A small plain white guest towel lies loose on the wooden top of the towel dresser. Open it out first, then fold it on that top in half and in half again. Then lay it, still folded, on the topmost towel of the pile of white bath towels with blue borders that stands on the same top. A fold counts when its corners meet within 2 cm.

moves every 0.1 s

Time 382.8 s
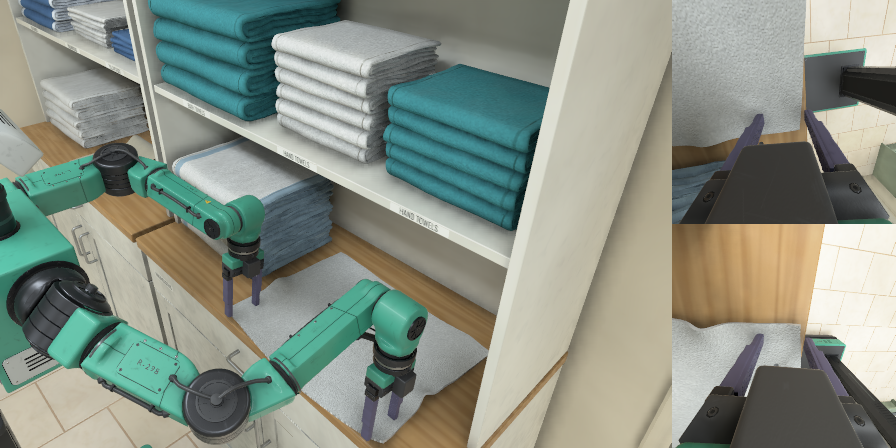C533 R518701393491599490429487431060e458653366 L446701468490599491428486432060e382629497

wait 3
R501501502501500500504 L500501501501500500503
R503501504501500499508 L501502502501500499504
R503501505501500499500 L502502503501500498500
R503502504502500498500 L501502503502500498500
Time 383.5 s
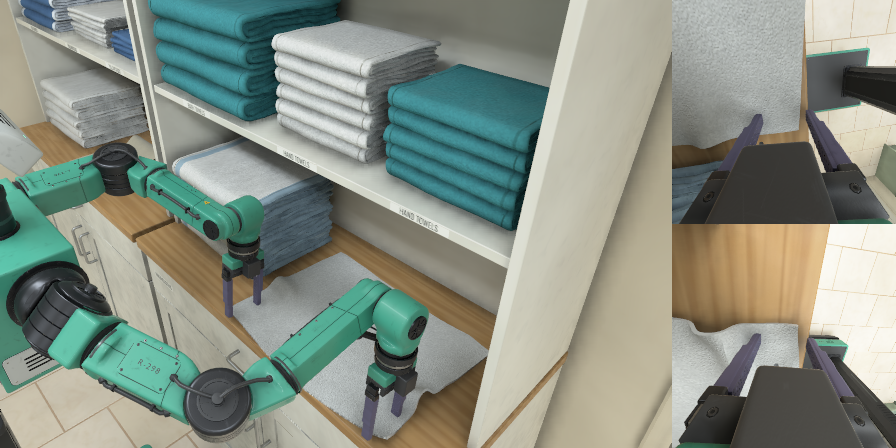C533 R519701394492599492428488431067e458654367 L447702468492599492427489432063e382629498

R502504502504500496500 L500503502504500496500
R500505500506500494500 L500504501505499494500
R498505500507500493500 L499505500506499493500
R499505500506500493483 L499505501506500493485
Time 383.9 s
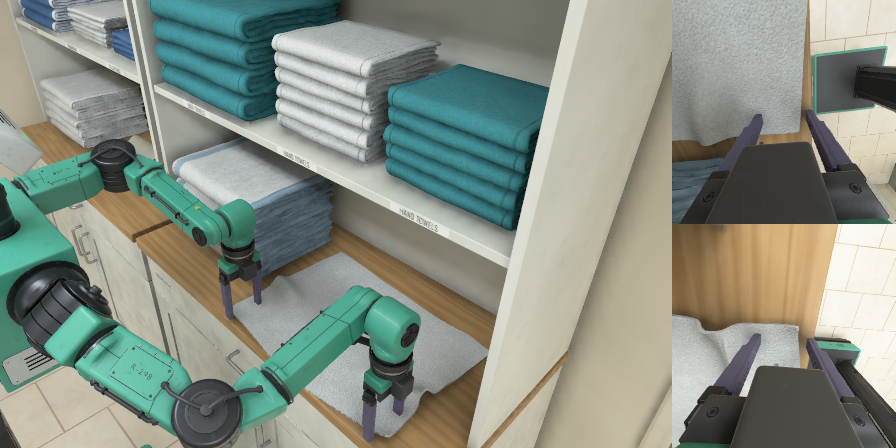C533 R520703394500600500428500431068e455653360 L447703468500600499427499432063e381628499

R500503502504500496500 L501504502504500495500
R502502504502500498470 L503503504502500498472
R503502505502500499500 L504502504501500499500
R504502504502500499490 L503502505502499499490
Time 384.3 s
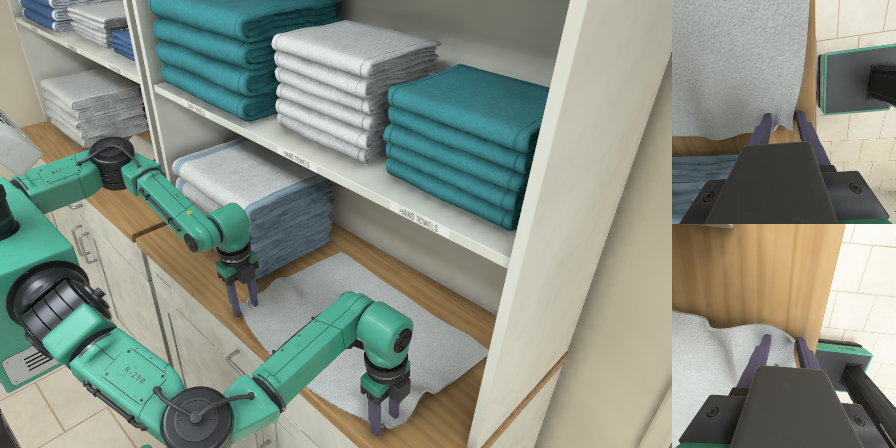C533 R521703395505600505428507431037e453652357 L448703469505600504427506432035e380627500

R505502505501500499490 L504502506502499499490
R505502506500500500490 L505502506501500500490
R506502506498500502490 L506502507498500502490
R506501506496500504490 L505502507496500504492
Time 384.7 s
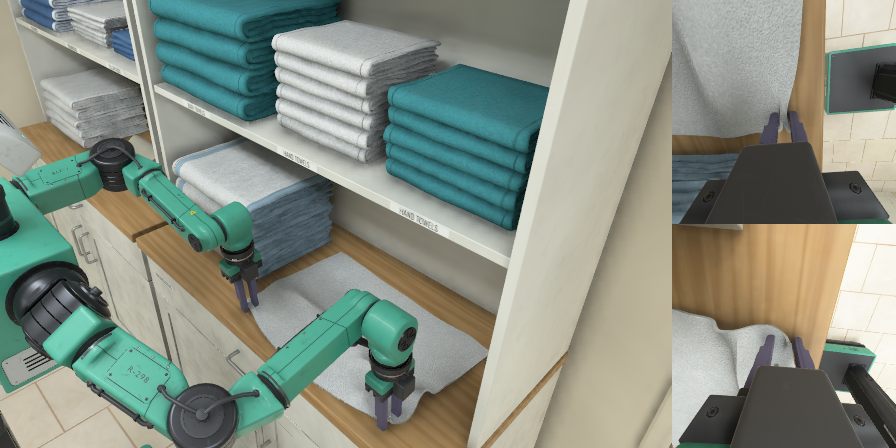C533 R523703397505600505428507431022e455654361 L450703471505600505427507432016e381628499

R505501506494500506490 L506501507494499506492
R505501506493500507491 L505501506494499507500
R503501505495500505491 L502502504496500505500
R500501502497500502494 L500502502498500502495
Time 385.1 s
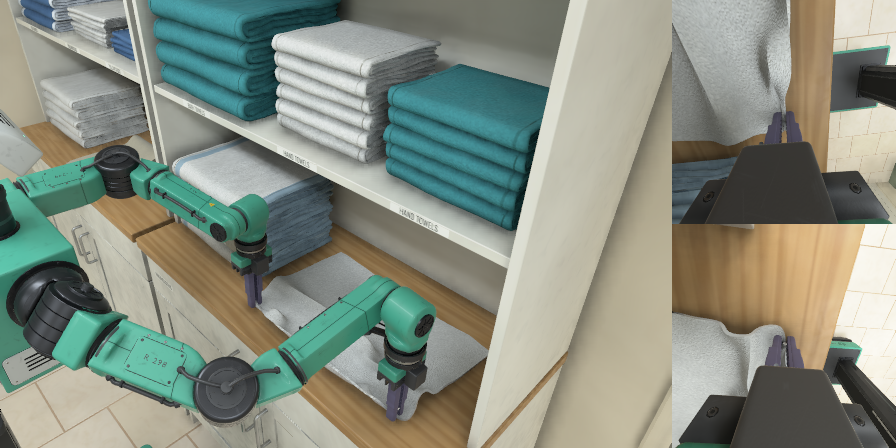C533 R525702400496600497428495431007e460654373 L452703473497600497427496432006e383630496

R499501500
hold
hold
hold
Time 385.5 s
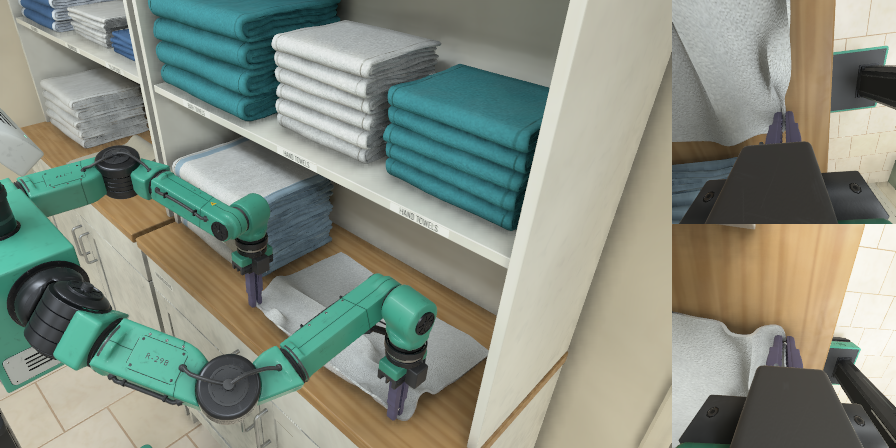C533 R526702400496600496428495431005e460654374 L453703473497600496427495432004e383630496

R499502500500500500490
hold
hold
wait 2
R496496497500499499500 L497496498
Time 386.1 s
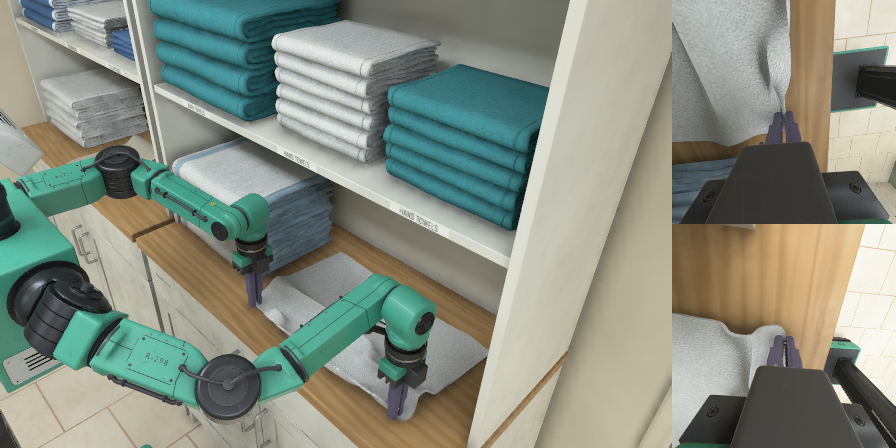C533 R525702400496600496428495431004e460654373 L452702473497600496427495432004e383630496

R494490494 L495490496501499500500
R492486490501500500500 L493486493501498500500e498489501
R490484487 L491484490
R489483485500500500500 L490484488
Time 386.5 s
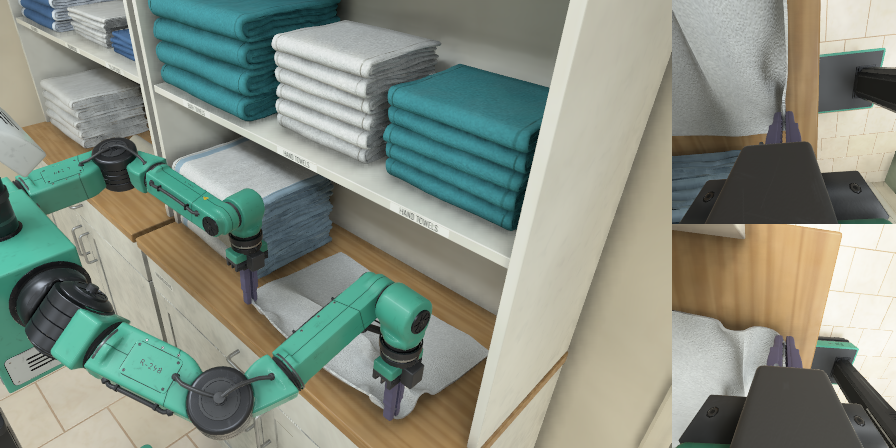C533 R523697395497600497428496430004e458653367 L450697470497600498428496431004e382626497

R488484485e496487480 L489485486
R488485484e495483478 L489485485499500501500
R488486484500500501500e496484482 L490486486
R492490490e498490491 L493491491
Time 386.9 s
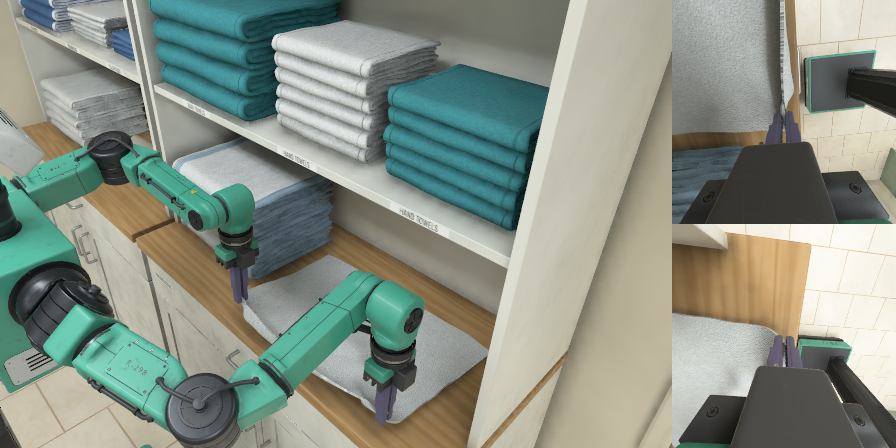C533 R519691389497600497428496431004e456647357 L446691464497600497428496431004e381623498

R496496496500500501500
R498499500
hold
L498499500
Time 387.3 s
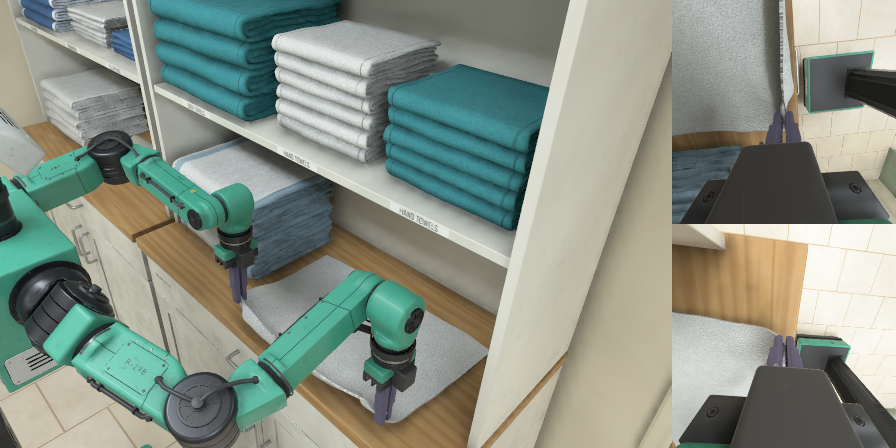C533 R519691389496600497428495431004e456646357 L446691464496600497428495431004e381622498

hold
R497496494499500501500 L499496496
R497492486497500503500 L501492491499499501500
R496489480496499504500 L501489487
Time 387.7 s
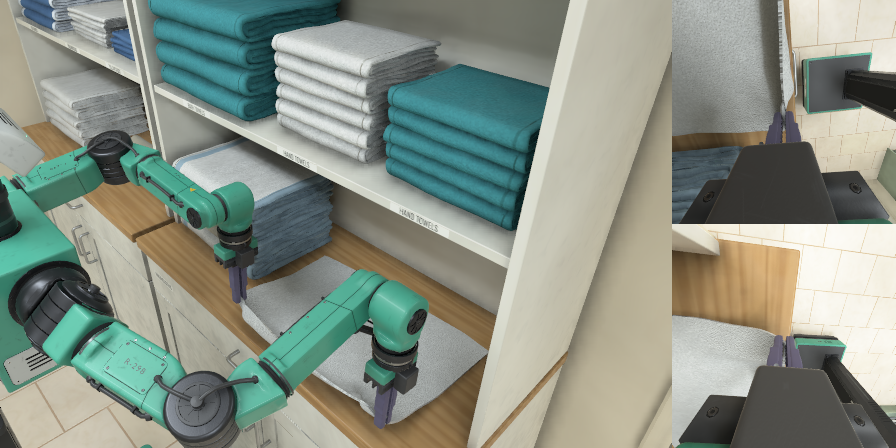C533 R518689385494600494428492431004e456645357 L447689461496600496429494430004e382622497

R495488478495499505500e501495502 L500488485499500501500
R494487478495500505500e502493502 L500487485
R494486480495500504500e502491501 L499487486
R493485481495500504500e500487498 L497486487499500501500
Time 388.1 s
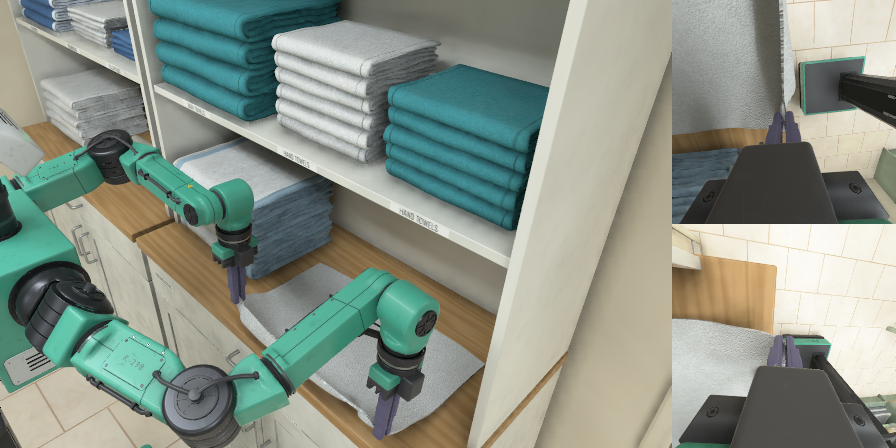C533 R517684376487598488430482431004e456642357 L447684455495600496428494430004e384620493

R492485481496500504500e499483495 L496486487
R492485483497500503500e499484494 L496486489499500501500
R493487486497500502500e498486496 L495487491499500501500e501497496
R493488488497500502500e498487497 L495489492498500501500e502496495
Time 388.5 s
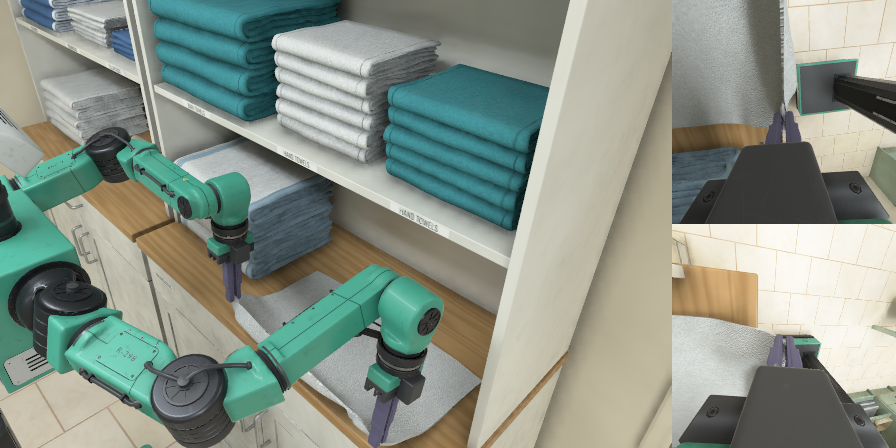C533 R514678369484597483430477432004e455634354 L446678450494600494428492431004e384618491

R493489490498500502500e498489499 L495490492
R493490490498500502500e498489498 L495490493499500501500e501496496
R494491491498500502500e498489499 L495491494e501500497
R494490491499500502500e498489499 L496492494e502499495
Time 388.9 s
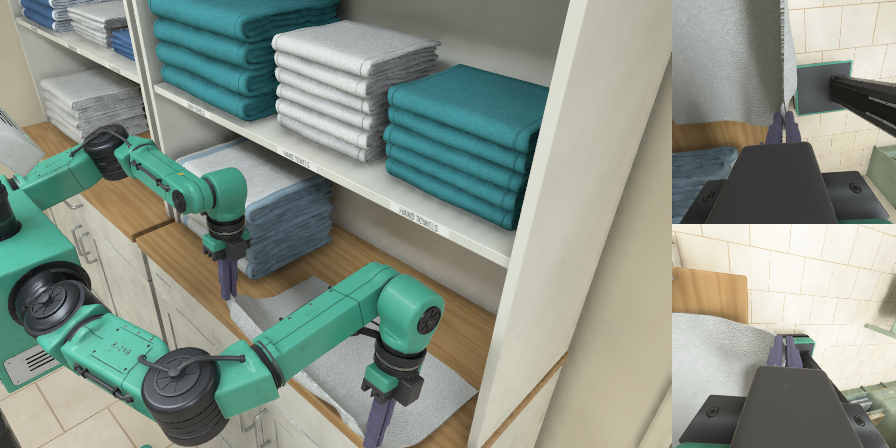C533 R512675366481596481431474433004e454630352 L445675447493600493428491431004e384616490

R495492493e499492500 L497493496
R497495496e500495501
hold
R499499500499500500500
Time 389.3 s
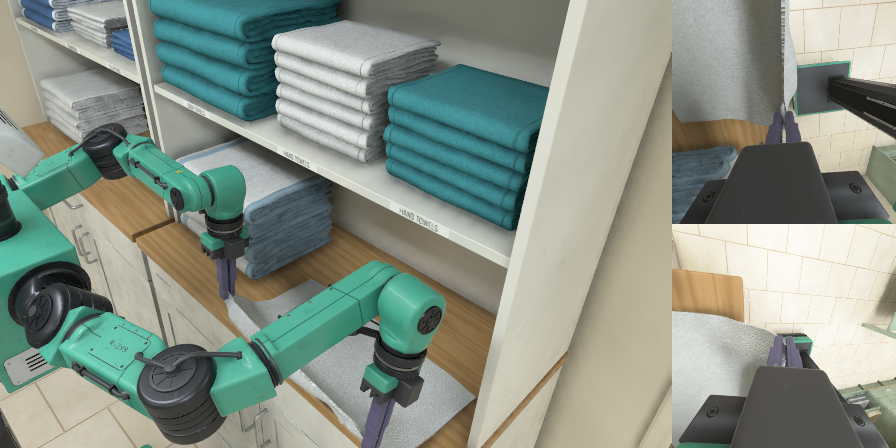C533 R512673364480596481431473433004e453628351 L445673447493600493428490431004e384615490

L498500501500500501500
hold
hold
R511496511504500495500 L507499509502500498500
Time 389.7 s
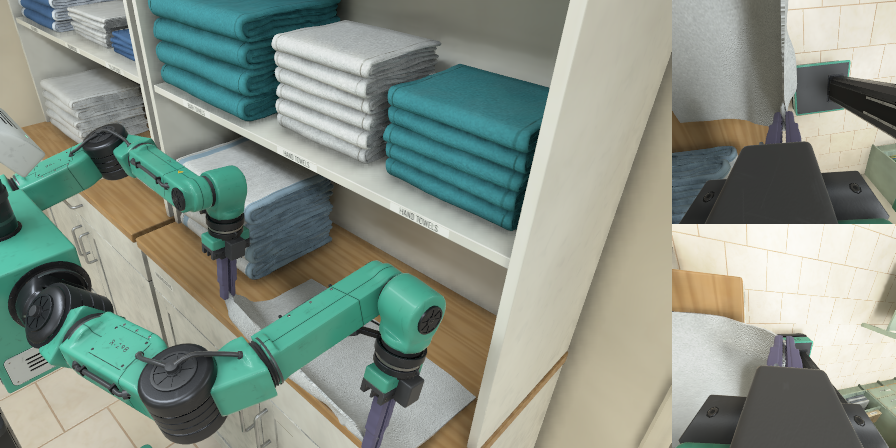C533 R512673365481596481431473433004e453628352 L445673447493600493428490431004e385615489

R525494523509500490500 L516500518505500495500
R531495529511500488500 L519502522506499494500
R531496529511500488500 L520504523506499494500
R531499528510500487500 L520505523506500494500
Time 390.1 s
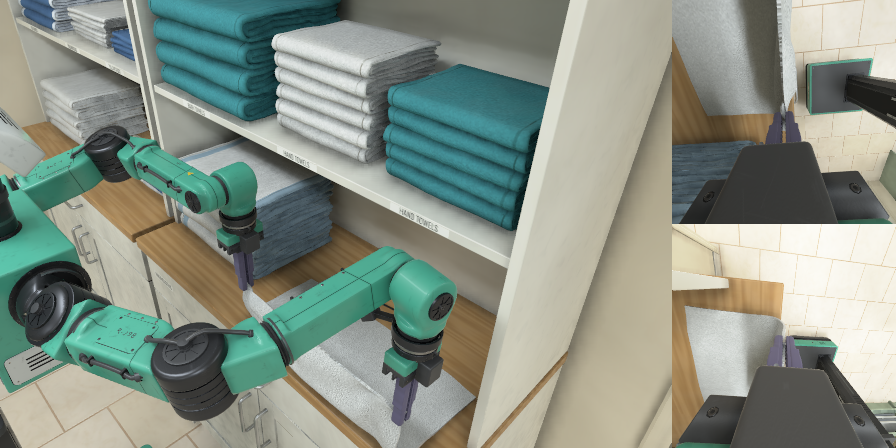C533 R525672376496600496428494431004e456624357 L454675456501600501428501430004e386616488

R530502528509500486500 L520507522507500493500
R529506527508500486500 L520509522507500494500e504502493
R529509527508500486500 L519511522507500494500
R528513526507500487500 L518513522507500495500
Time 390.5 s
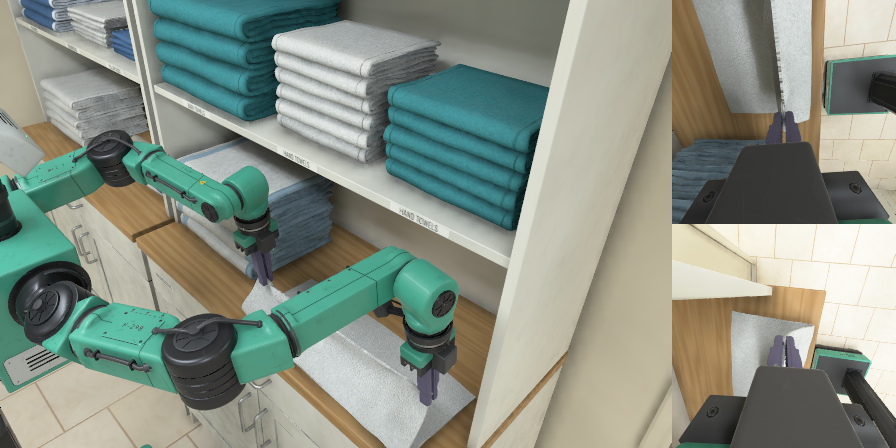C533 R538676388514599507429515431004e458624360 L463679465508599510429513431004e387617486

R526515524506500488500e503501508 L517515521507500495500
R524516522505500489500e503501509 L515516519506500496500
R523516521505500489500e505504510 L513516516505500496500
R520518518504500491500e505505512 L511516513504500496500
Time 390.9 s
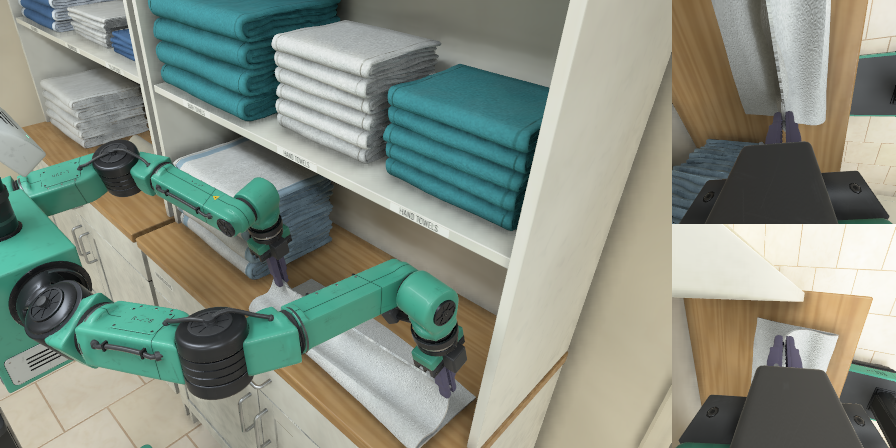C533 R548684398527595513432529432004e460625365 L469686472513598517430521432004e389622484

R517518516503500492500e505506512 L509516512504500497500
R514518514503500493500e504506511 L507515511
R512518512503500494500 L506515509502500499500
R510516509 L504514507502500499500
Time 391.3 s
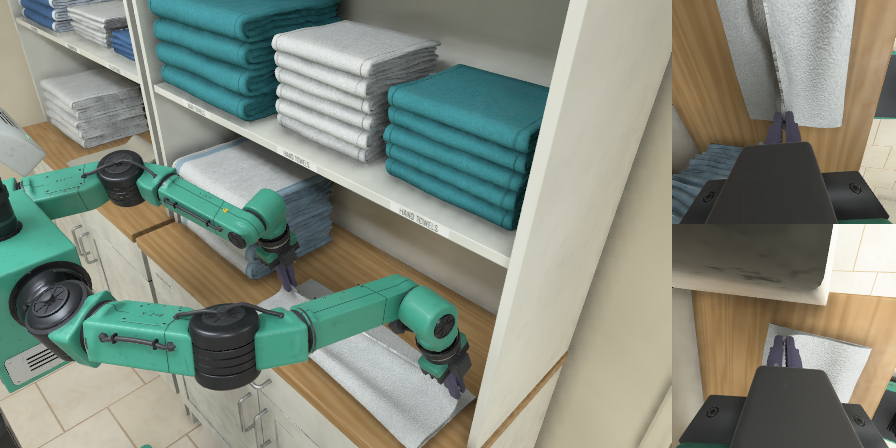C533 R554692404534592517435536433004e462627370 L473693476515597519430524433004e391626482

R507514506501500497500 L502512505
R503508503 L500507504
hold
hold
